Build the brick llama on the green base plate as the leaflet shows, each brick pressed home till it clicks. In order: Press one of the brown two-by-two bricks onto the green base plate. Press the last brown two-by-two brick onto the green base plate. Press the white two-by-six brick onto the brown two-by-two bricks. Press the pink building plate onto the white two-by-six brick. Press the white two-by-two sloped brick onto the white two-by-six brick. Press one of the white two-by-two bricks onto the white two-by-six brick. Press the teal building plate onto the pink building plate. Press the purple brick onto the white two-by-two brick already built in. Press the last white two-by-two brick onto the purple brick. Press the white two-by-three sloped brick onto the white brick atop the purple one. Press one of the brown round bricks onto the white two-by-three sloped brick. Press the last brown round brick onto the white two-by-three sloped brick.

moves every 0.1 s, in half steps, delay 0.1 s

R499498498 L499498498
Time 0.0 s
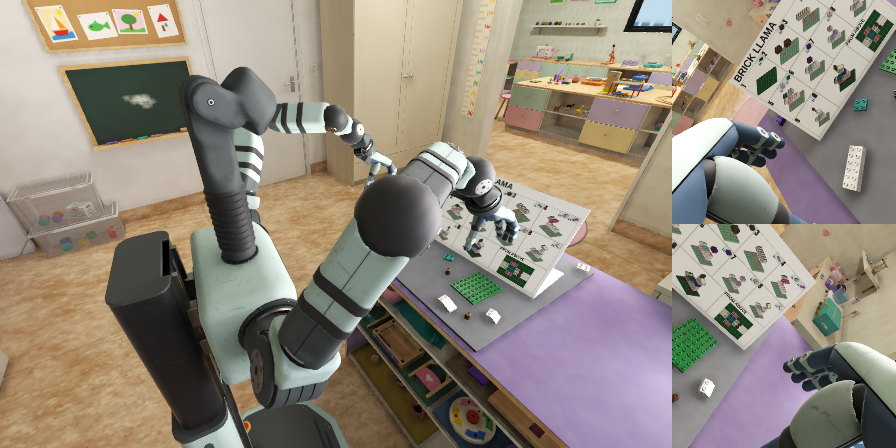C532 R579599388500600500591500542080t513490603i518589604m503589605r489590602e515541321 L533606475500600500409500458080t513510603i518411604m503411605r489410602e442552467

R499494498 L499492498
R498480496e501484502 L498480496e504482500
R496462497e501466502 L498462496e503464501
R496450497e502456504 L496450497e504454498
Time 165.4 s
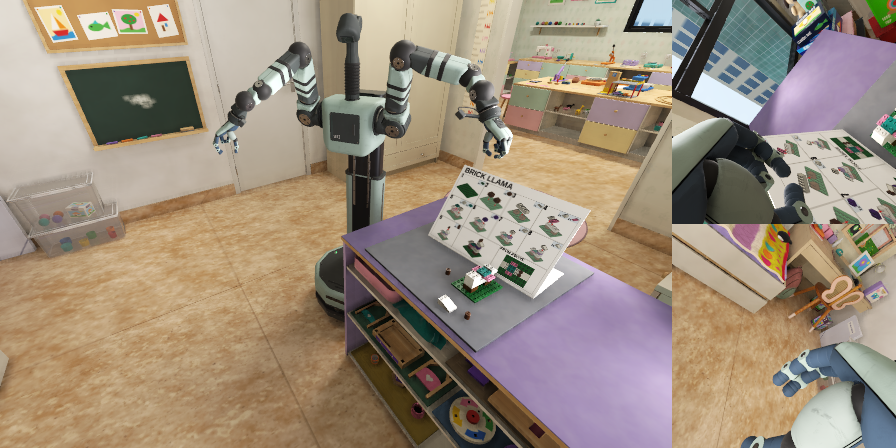C532 R394601544500600501400500498047t513509604i520569605m505569605r492534555e465525595 L623591490500600499449501586002t515472590i515449592m506464563r492466555e557522549

L541522602500490500500e507498505
L540530599500490500500e515502495
L535542594502490499500e523502493
L525556588500490500500e531508481
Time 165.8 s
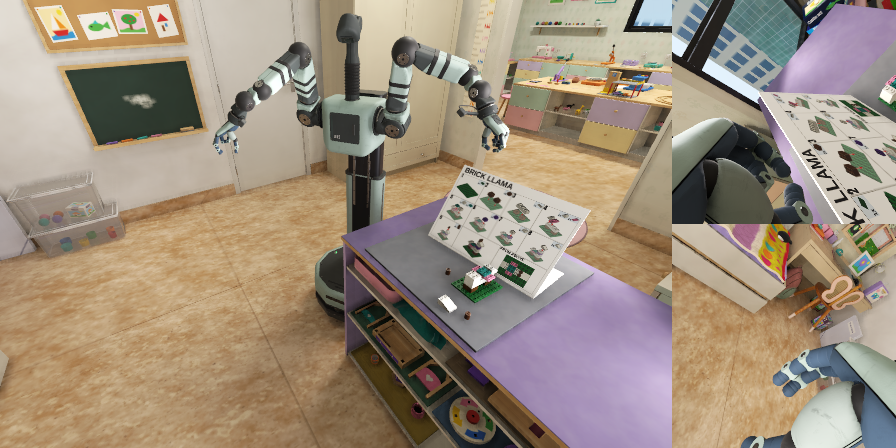C532 R394601544500600501400500498047t513509604i520569605m505569605r492534555e465526595 L631596509500600500443500582002t515472590i515449592m506464563r492466555e559522550

L513570581500492500500e536512478
L499582572e544518472
L491592563e555526466
L484594554500498500500e566528470
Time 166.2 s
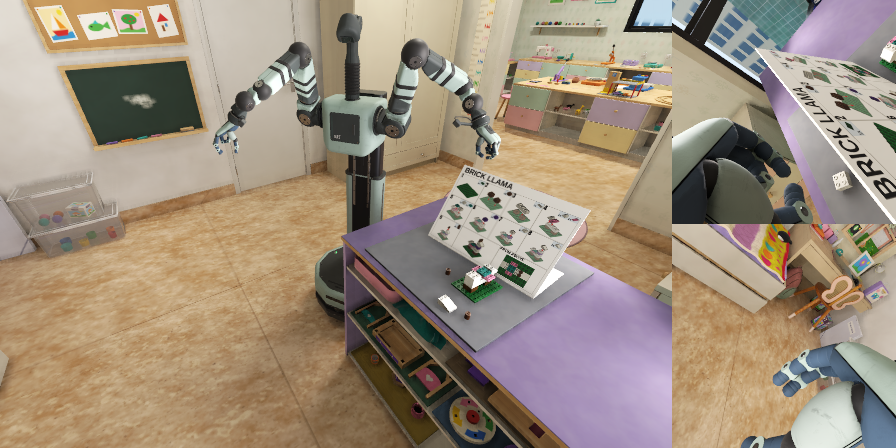C532 R394601544500600501400500498047t513509604i520569605m505569605r492534555e465526594 L634611526500600500439500579002t515472590i515449592m506464563r492466555e567524546

L481598547e578538468
L480598541500500500500e589548472
L480600537500502500500e598564472
L481600529e600594458
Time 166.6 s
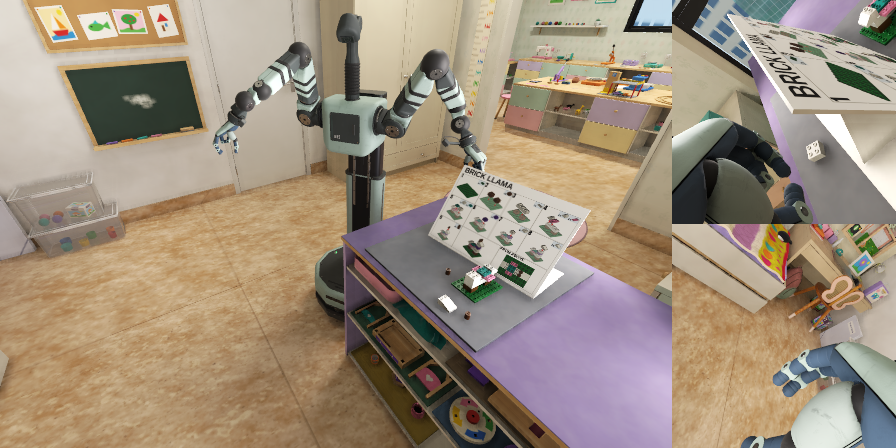C532 R394601544500600501400500498047t513509604i520569605m505569605r492534555e465526594 L630632536500600500438500578002t515472590i515449592m506464563r492466555e584532540

L484600526500502500500e597608461
L487594520e588594493
L491584513e574574510
L493568508e551562508
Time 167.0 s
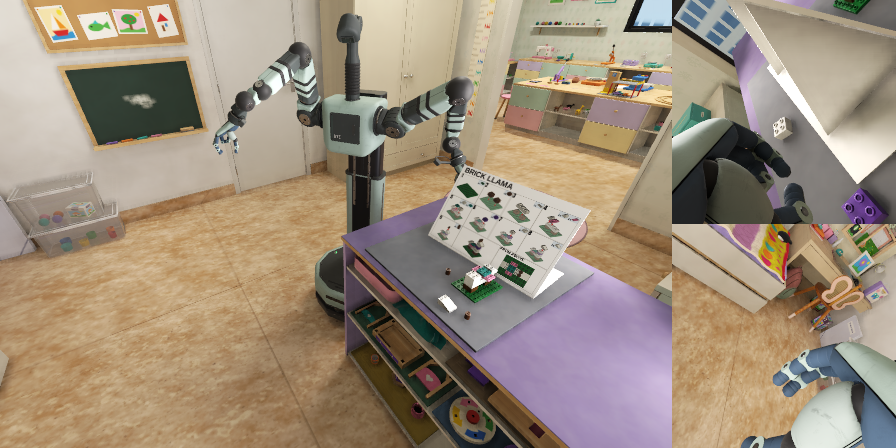C532 R394601544500600501400500498047t513509604i520569605m505569605r492534555e465526595 L627654541500600500439500579002t515472590i515449592m506464563r492466555e605553534

L494554505e536550505
L497538504
L498522501
L498510501
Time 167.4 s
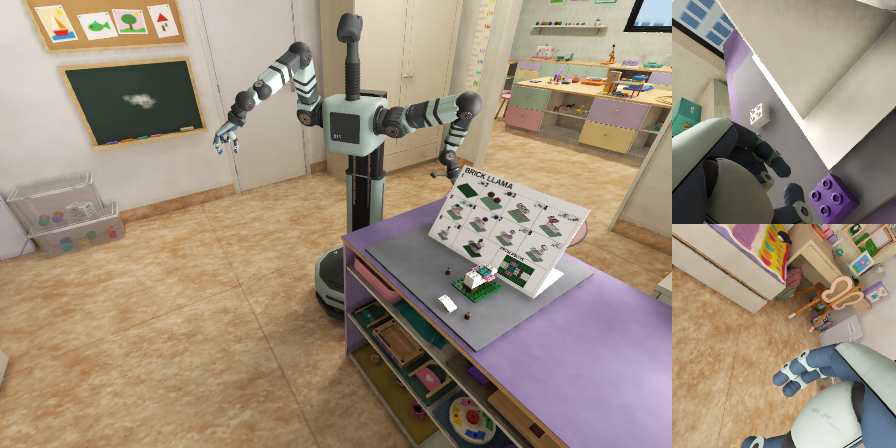C532 R394601544500600501400500498047t513509604i520569605m505569605r492534555e465525594 L626667542500600500439500579002t515472590i515449592m506464563r492466555e615565537

hold
hold
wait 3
L502500504
hold
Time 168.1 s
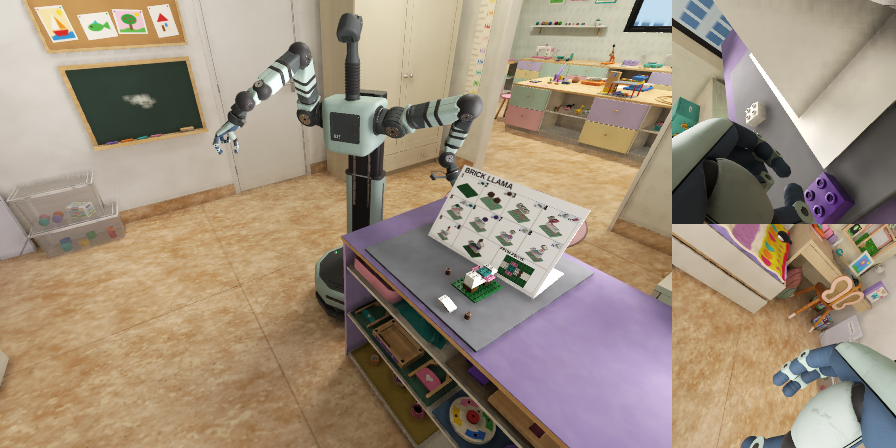C532 R394601544500600501400500498047t513509604i520569605m505569605r492534555e465525594 L626668542500600500439500579002t515472590i515449592m506464563r492466555e615565537

hold
hold
Lt500500501i500499501
Lt500506506i499491508m499499509
Lt500518513i500478513m498490527
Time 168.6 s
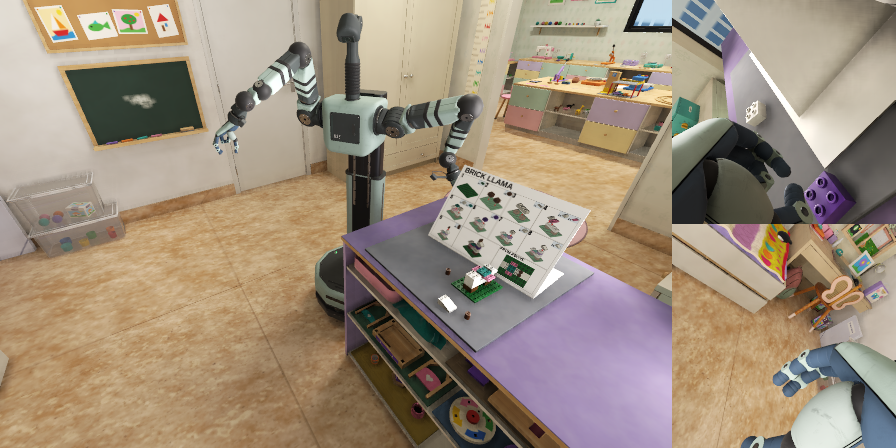C532 R394601544500600501400500498047t513509604i520569605m505569605r492534555e465525594 L626668542500600500439500579003t515472591i515448593m506464563r492466555e615565537

Lt499531512i503468510m498465539
Lt500531506i504472503m500449531
Lt498521500i505485499
Li503494499m502478502
